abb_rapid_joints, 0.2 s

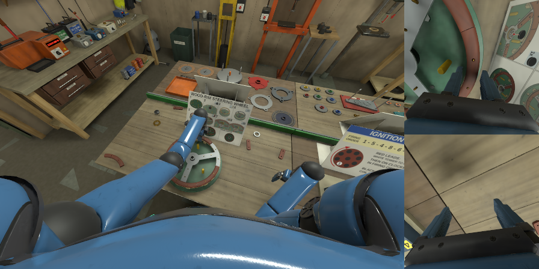R joints 50 -8 121 0 -113 -16, 269 -439 100, 0 0 -100, 56 83 0, 94. L joints -23 37 53 0 -90 -88, 599 -3 68, 0 0 -100, 94 -35 0, 40. Torso joints 789. Base. Camera 101 -2 848, 55 -1 -83, -2 -100 0
T_ROB_R: MoveAbsJ [49.7,-8.2,121.1,-0.1,-112.8,-15.8], vmax, fine, tool0;
T_ROB_R: g_MoveTo 94.0;
T_ROB_L: MoveAbsJ [-22.8,36.6,53.4,0.0,-90.0,-87.8], vmax, fine, tool0;
T_ROB_L: g_MoveTo 40.4;
Set_torso [789.1];
Set_base [0.0,0.0,0.0];

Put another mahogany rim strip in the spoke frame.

T_ROB_R: MoveAbsJ [49.7,-8.2,121.0,0.0,-112.8,-15.8], vmax, fine, tool0;
T_ROB_L: MoveAbsJ [-22.9,36.6,53.2,0.0,-89.9,-87.7], vmax, fine, tool0;
T_ROB_L: g_MoveTo 40.5;
Set_base [0.1,-0.1,0.0];
